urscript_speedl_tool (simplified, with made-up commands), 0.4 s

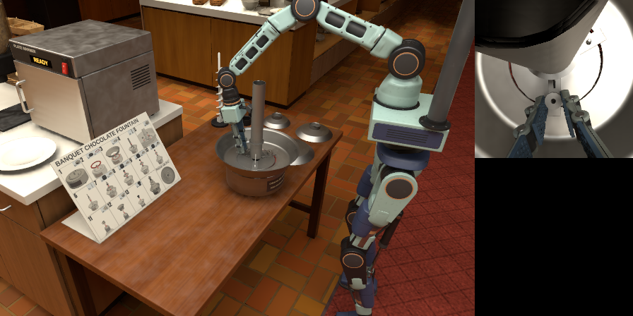R 28 782 1288, 21 97 -8, -34 0 -94, 24. Base. Camera 923, 1 54 84, 100 -1 0

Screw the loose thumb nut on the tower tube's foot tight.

speedl(in_tool([0.002, -0.005, 0.001, -0.27, 0.00, 1.13]), a=5)
rq_move(226)
set_base([0.000, 0.000, 0.000])
